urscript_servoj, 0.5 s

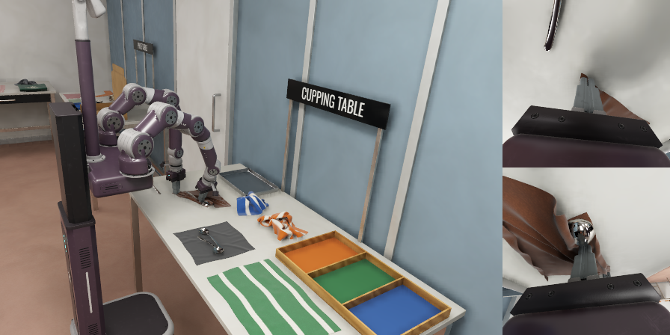R joints -19 54 47 54 52 32 -129, 444 39 22, -9 41 -91, -98 -20 0, 0. L joints 0 46 43 92 15 0 -86, 369 190 13, 0 0 -100, 94 33 0, 2. Torso joints 805. Base. Camera -324 -1560 885, 52 78 -36, 84 -53 6
servoj([-0.3247, 0.9484, 0.8164, 0.9436, 0.8999, 0.5658, -2.2495]) # right
rq_move(255) # right
servoj([0.0032, 0.7967, 0.7503, 1.5974, 0.2574, -0.0058, -1.4942]) # left
rq_move(250) # left
set_torso([0.805])
set_base([0.000, 0.000, 0.0000])

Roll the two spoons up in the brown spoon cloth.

servoj([-0.2710, 0.9360, 0.8179, 0.9507, 0.8636, 0.5912, -2.2777]) # right
rq_move(243) # right
servoj([0.0027, 0.8030, 0.7488, 1.5949, 0.2576, -0.0065, -1.4941]) # left
rq_move(255) # left
